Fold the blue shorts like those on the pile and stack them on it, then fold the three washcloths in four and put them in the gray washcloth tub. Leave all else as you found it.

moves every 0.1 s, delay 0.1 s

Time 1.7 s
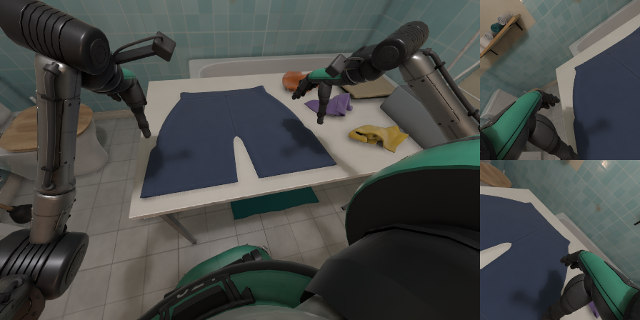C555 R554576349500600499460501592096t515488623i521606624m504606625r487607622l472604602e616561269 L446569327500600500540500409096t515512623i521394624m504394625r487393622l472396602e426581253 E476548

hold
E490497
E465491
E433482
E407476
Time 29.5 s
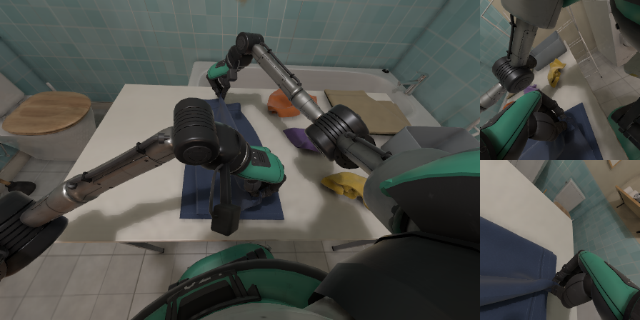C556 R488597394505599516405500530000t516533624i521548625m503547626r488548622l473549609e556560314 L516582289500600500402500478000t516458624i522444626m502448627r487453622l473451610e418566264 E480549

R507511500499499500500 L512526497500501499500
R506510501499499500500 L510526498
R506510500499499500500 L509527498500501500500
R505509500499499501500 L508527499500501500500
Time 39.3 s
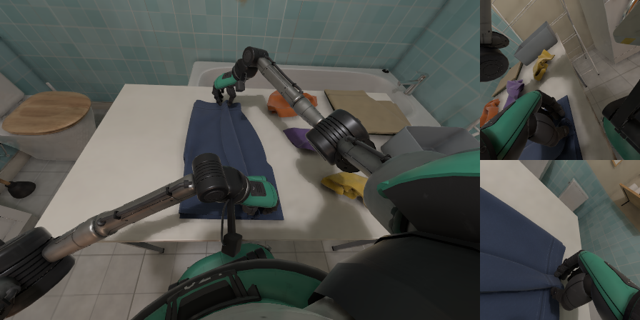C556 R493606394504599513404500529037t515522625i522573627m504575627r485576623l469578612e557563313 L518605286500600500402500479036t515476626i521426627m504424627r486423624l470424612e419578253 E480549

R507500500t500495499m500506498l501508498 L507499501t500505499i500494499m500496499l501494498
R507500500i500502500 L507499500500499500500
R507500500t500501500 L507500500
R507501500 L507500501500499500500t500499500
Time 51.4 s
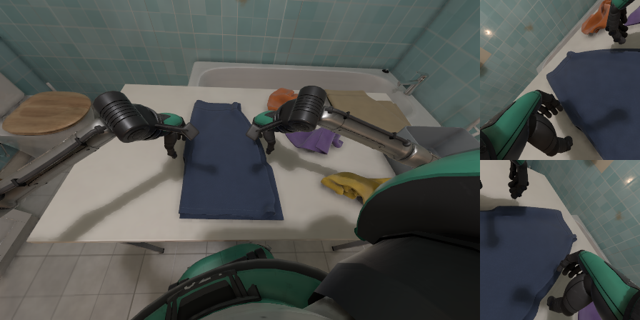C556 R524596334509600498459505591052t515513624i521580625m504580625r487581622l473583609e610558283 L460593330493600500487500401052t515487624i521420625m504419625r487419622l472417609e397561249 E480549

R491511500503517500500 L511516505501499501500
R493510500502514501500 L509513504500499501500
R495507500502510501500 L506510503500499501500
R498504499501505500500 L503505501
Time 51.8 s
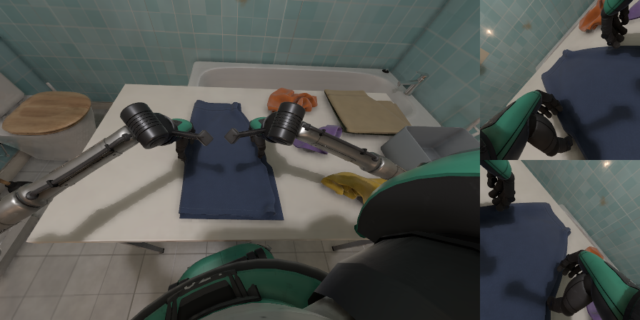C556 R520600334508600501480501598052t515513624i521580625m504580625r487581622l473583609e602569284 L464599332491600500489499401052t515487624i521420625m504419625r487419622l472417609e402564251 E480549

R499501499
hold
L500500500
R500501500
R500506500 L501505500
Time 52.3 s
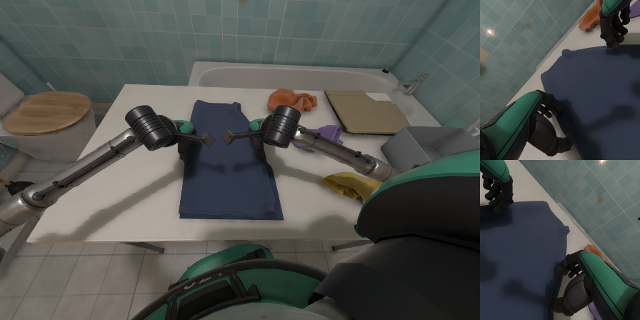C556 R520601334508600501483500599052t515513624i521580625m504580625r487581622l473583609e600570284 L465600332491600501489500401052t515487624i521420625m504419625r487419622l472417609e402565252 E480549

R500511499 L503509500
R500513499501501499500 L503511500
R501512500 L503510500
R501507500 L502507500
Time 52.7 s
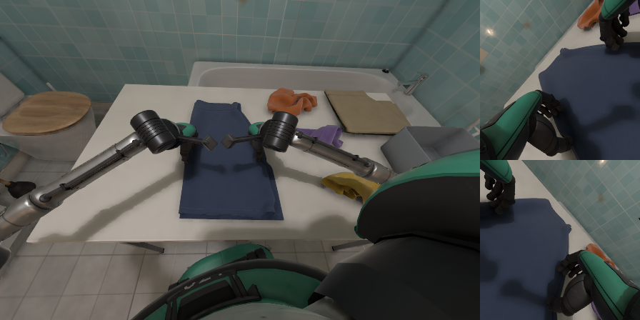C556 R520605333509600501483500599052t515513624i521580625m504580625r487581622l473583609e600571283 L466604332491600501489500401052t515487624i521420625m504419625r487419622l472417609e403566251 E480549

hold
hold
hold
R500501499 L500500500
R500502500 L500502500
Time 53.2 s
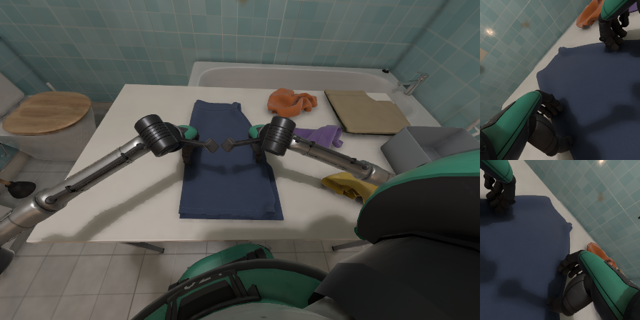C556 R520607333509600502484500599052t515513624i521580625m504580625r487581622l473583609e600571282 L466606332491600501489500401052t515487624i521420625m504420625r487419622l472417609e404567251 E480549

R500503500 L500504500
R500504500 L499504500
R500504500 L499504500
R500504500 L500505500
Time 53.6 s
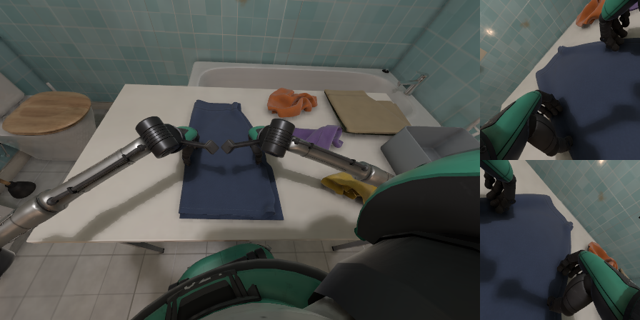C556 R520609333509600502484500599052t515513624i521580625m504580625r487581622l473583609e601572282 L466607332491600501489500401052t515487624i521420625m504420625r487419622l472417609e404568251 E480549

R500504500 L500505500
R501505500
R501505500 L499505500
hold
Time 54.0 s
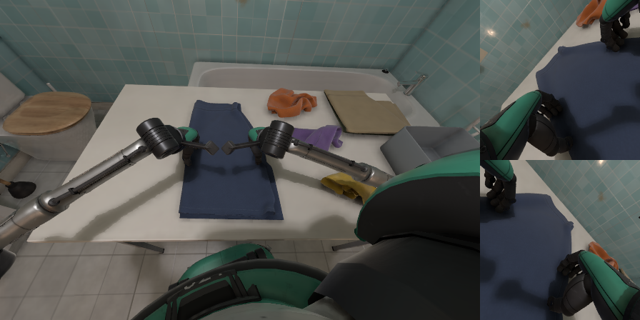C556 R517615332509600502483499598052t515513624i521580625m504580625r487581622l473583609e598578282 L463613331491600502490501401052t515487624i521420625m504420625r487419622l472417609e401574249 E480549

L499505500499500500500t500499500
hold
Li500499501
Ri501500500
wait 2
Rt500505500i500495500m500495500r500495500l500495500 Lt500495500i500505500m500505500r500505500l500505500
hold
Ri500495500r500495500l500495500 Lt500495500i500505500m500505500r500505500l500505500
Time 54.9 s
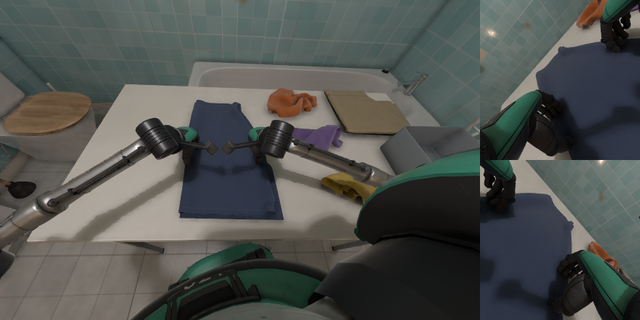C556 R517615332509600502483500598049t515514624i521579625m504577625r487578622l473580609e598578282 L463613331492600502490501401049t515486624i521421626m504422625r487422622l472420609e401574248 E480549

Rt500505500i500495500m500495500r500495500l500495500 L499505499t500495500i500506500m500505500r500506500l500505500
Ri500495500r500495500l500495500 Lm500505500r500506500l500506500
R500504501i500495500m500495500r500495500l500495500 Lt500495500i500506500m500505500r500506500l500505500
Rt501505500i500495500m500495500r500495500l500495500 Lt500495500i500506500m500505500r500506500l500505500
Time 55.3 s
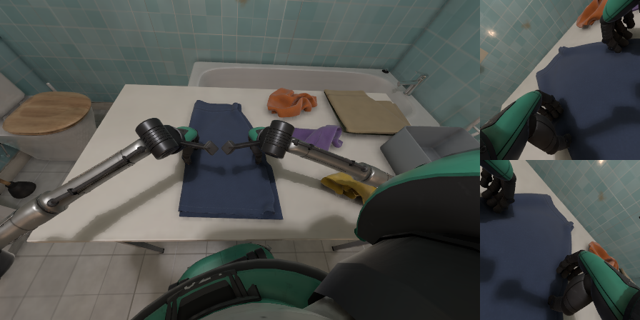C556 R517615332509600502483500598043t514516624i521575626m504571625r487571622l473573609e598578282 L463613331492600502490501401041t515482625i521425626m504428626r487430622l472427609e401574248 E480549

Rt501506500i500494500r500495500l500495500 Lt500495500i500507500m500506500r500506500l500505500
R501504500i500494500m500495500r500495500l500495500 Lt500494500m500506500r500506500l500505500
Rt501506500i500494500m500495500r500495500l500495500 Lt500494500i500508500m500506500r500506500l500505500
Rt501506500i500493500m500495500r500495500l500495500 Lt500494500i500508500m500506500r500506499l500505500
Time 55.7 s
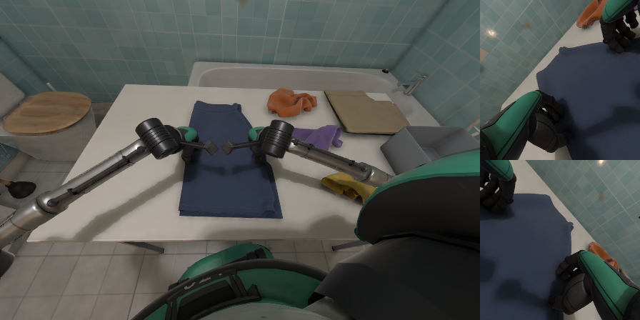C556 R517615332509600502483499598036t514518625i521571626m504566625r487566622l472567609e598578282 L463613331492600502490501401032t515478625i521428626m504434626r487436622l472432609e401574248 E480549

Rt501507500i500493499m500495500r500495500l500495500 L499505499t500493499i500504499m500506499r500506499l500505500
Rt501507500i500492499m500495500r500495500l500495500 Lt501493500m500506500r500506500l500505500
R501504500t501508499i500492499m500495500r500495500l500495500 Lt501493500m500506500r500505500l500505500
Rt501508500m500495500r500495500l500495500 Lt500494500m500505500r500505500l500505500
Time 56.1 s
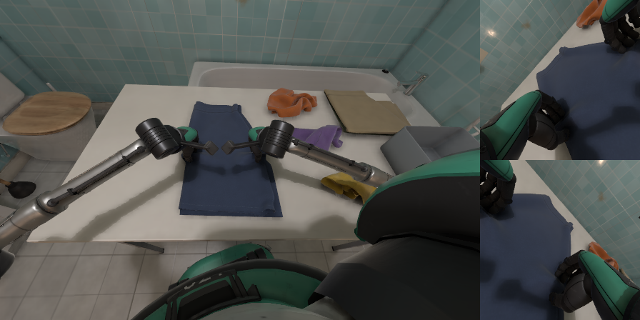C556 R517615332509600502483500598025t514522625i521564626m504559625r487559622l472560609e598578282 L463613331492600502490501401020t515472625i521432625m504441626r487444622l472440609e401574248 E480549

Rt501508500i500494500m500495500r500495500l500495500 Lt500492499m500506499r500506500l500505500
Rt500507500i500494500m500495500r500495500l500495500 Lt500492499m500507499r500505500l501505500
Rt500509499i500493499m500495500r500495500l500495500 L499505500t500492499i500499500m500502499r500506500l501505500
Rt500510499i499492499m500494500r500495500l500495500 Lt501490497i500503499m501503498r500495500l500498500
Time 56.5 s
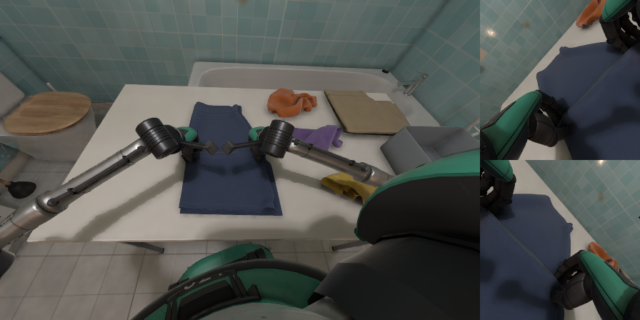C556 R517615332509600502483499598015t514527625i522560626m504554626r487553622l472554609e598578282 L463613331492600502490501401015t515468625i521433625m503444626r487450622l473446609e401574249 E480549

Rt501505499i499492499m500494499r500494500l501495500 Lt503473490i500512497m501508496r501495499l500497500
Rt501505499i499497499r500497500l501497500 Lt506460479i499520493m501513494
Rt503524493i499488495m501493496r500498500 Lt506460477i499520493m501514494
Rt505539484i499480491m502490494 Lm501514493
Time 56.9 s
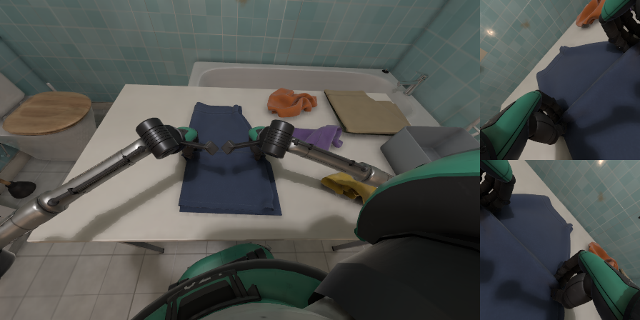C556 R517615333509600502483499598009t514530625i521556626m503551626r487548622l473549609e598578282 L463613331492600501490501401002t516458622i520439624m504444626r488445621l472443609e401574249 E480549

Rt507547475i499475488m502487492
Li500519493m501515493l500501500
Ri495479489m501485492 Lt505465479r500501500
Ri498476488m503485492
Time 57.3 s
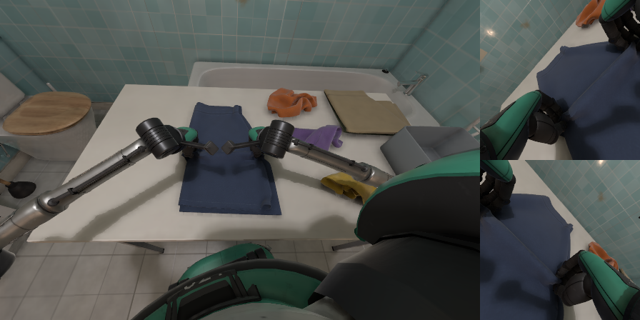C556 R517615332509600502483499598000t514538623i521554625m501551626r487547622l473549609e598578282 L463613331492600501490501401002t516458622i520438624m504444626r488445621l472443609e401574249 E480549

Rm504485493 Li500519492m501516493l500501500
Lt505464478
Rt506539478m501484492 Lr500501500
L500505500
R501503500 L500503500i498520492
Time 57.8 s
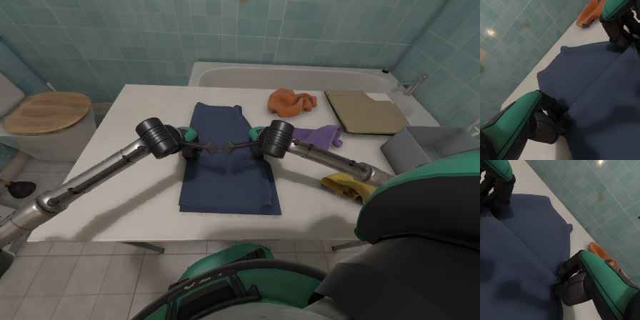C556 R517615333509600503483499598000t515539623i521554625m504552627r487547622l473549609e598578282 L462613331491600502490501401002t517458622i522438624m506444626r488446621l472445609e401574249 E480549

R501500500499499500500t506539477i498475488m501483491 L500500500
R500494501 L500495501
R500488501499500500500t506539477 L500488502m499517492
R500484502i497474487m501482490 L500484503r500501500l500501500
